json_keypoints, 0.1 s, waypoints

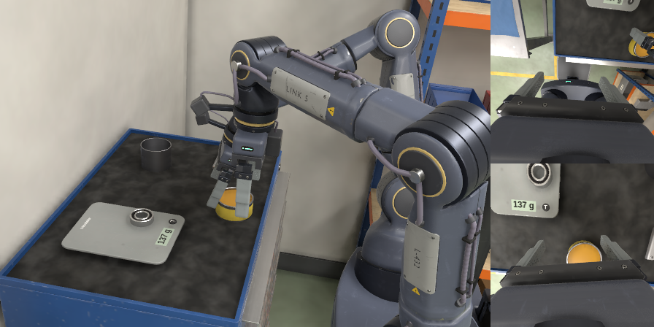R 473 -188 79, 32 5 -94, 16 -99 0, 110. L 367 52 235, 0 0 -100, 0 -100 0, 110. Camera 277 788 696, 12 -87 -48, -98 -17 7
{"right": {"points": [433.6, -193.6, 192.5, 462.0, -123.4, 79.0, 483.1, -251.7, 79.4]}, "left": {"points": [367.2, 51.8, 354.8, 366.9, -13.1, 234.8, 366.9, 116.9, 234.8]}}

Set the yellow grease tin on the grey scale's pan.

{"right": {"points": [387.8, -223.5, 189.4, 418.3, -152.4, 77.0, 439.0, -280.7, 76.6]}, "left": {"points": [367.1, 51.3, 354.8, 367.0, -13.6, 234.8, 367.0, 116.4, 234.8]}}
